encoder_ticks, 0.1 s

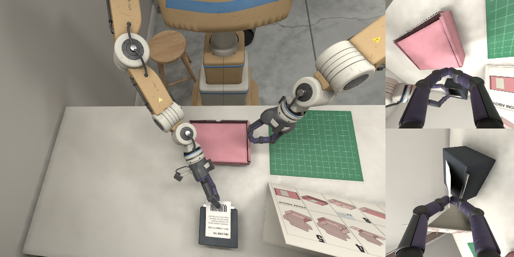R joints 72 -2 -122 40 7 -15 -59, 667 -1 912, 80 45 -41, -45 0 -89, 0, tips 0 -7 146, 0 6 146. L joints 98 28 -113 96 -41 1 51, 470 111 944, 23 -42 -88, 34 88 -33, 0, tips 0 3 145, 0 -7 146. Torso joints 545. Base. Camera 659 20 1573, -33 -16 -93, -8 99 -15
2865,2027,654,2505,2130,1877,1376,0,0,-7,146,0,6,146,3161,2370,761,3137,1577,2060,2624,0,0,3,145,0,-7,146,545,0,0,2048

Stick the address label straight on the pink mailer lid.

2866,2027,655,2505,2130,1878,1376,0,0,0,143,0,-2,142,3161,2370,761,3136,1577,2060,2624,0,0,-26,124,0,35,113,545,0,0,2048
